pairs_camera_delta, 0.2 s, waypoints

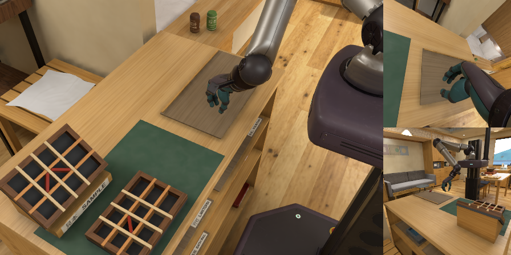R 78 -64 1066, -2 68 73, -50 -64 58, 21, tips 15 29 124, 24 65 125, 6 65 126, -10 40 66, -21 39 59. Base. Camera 810, 0 -69 -73

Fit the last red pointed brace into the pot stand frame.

position x=+30 y=-44 z=+41 rotation rx=-0.1 ry=+7.9 rz=+7.6 grip=-1 thumb thumb_x=+0 thumb_y=+0 thumb_z=+0 index index_x=+0 index_y=+0 index_z=+0 middle middle_x=+0 middle_y=+0 middle_z=+0 ring ring_x=+0 ring_y=+0 ring_z=+0 little little_x=+0 little_y=+0 little_z=-1 | base forward=+0 left=+0 turn_left=+0.0
